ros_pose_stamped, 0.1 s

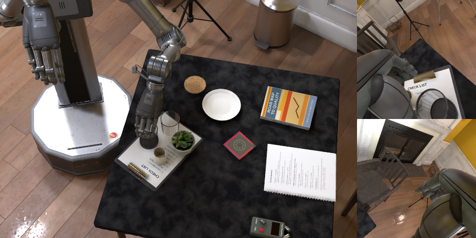R 703 102 1546, 0 0 -100, 100 0 0, 114, tips 18 -13 147, 25 124 148, 5 125 149, -15 125 145, -33 123 122. L 538 329 915, 0 -1 -100, -87 50 0, 108, tips 18 7 148, 25 -119 149, 5 -119 149, -15 -119 145, -33 -118 125. Camera 1628 283 2614, -53 9 -84, 17 99 -1
right_pose: {position: {x: 0.7027, y: 0.1018, z: 1.5461}, orientation: {x: -0.707, y: -0.707, z: 0.001, w: 0.000}}
right_gripper: {position: 0.1142}
right_thumb: {thumb_x: 0.0177, thumb_y: -0.0126, thumb_z: 0.1470}
right_index: {index_x: 0.0251, index_y: 0.1241, index_z: 0.1484}
right_middle: {middle_x: 0.0047, middle_y: 0.1246, middle_z: 0.1491}
right_ring: {ring_x: -0.0149, ring_y: 0.1251, ring_z: 0.1447}
right_little: {little_x: -0.0334, little_y: 0.1229, little_z: 0.1224}
left_pose: {position: {x: 0.5377, y: 0.3286, z: 0.9146}, orientation: {x: 0.501, y: -0.865, z: 0.003, w: 0.001}}
left_gripper: {position: 0.1080}
left_thumb: {thumb_x: 0.0180, thumb_y: 0.0071, thumb_z: 0.1481}
left_index: {index_x: 0.0250, index_y: -0.1186, index_z: 0.1493}
left_middle: {middle_x: 0.0049, middle_y: -0.1187, middle_z: 0.1487}
left_ring: {ring_x: -0.0148, ring_y: -0.1193, ring_z: 0.1447}
left_little: {little_x: -0.0332, little_y: -0.1185, little_z: 0.1248}

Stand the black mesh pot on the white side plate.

right_pose: {position: {x: 0.7025, y: 0.1018, z: 1.5460}, orientation: {x: -0.707, y: -0.707, z: 0.001, w: 0.000}}
left_pose: {position: {x: 0.5374, y: 0.3296, z: 0.9102}, orientation: {x: 0.501, y: -0.865, z: 0.003, w: 0.001}}
left_gripper: {position: 0.1078}
left_thumb: {thumb_x: 0.0182, thumb_y: 0.0070, thumb_z: 0.1479}
left_index: {index_x: 0.0249, index_y: -0.1187, index_z: 0.1490}
left_ring: {ring_x: -0.0149, ring_y: -0.1191, ring_z: 0.1447}
left_little: {little_x: -0.0333, little_y: -0.1187, little_z: 0.1251}
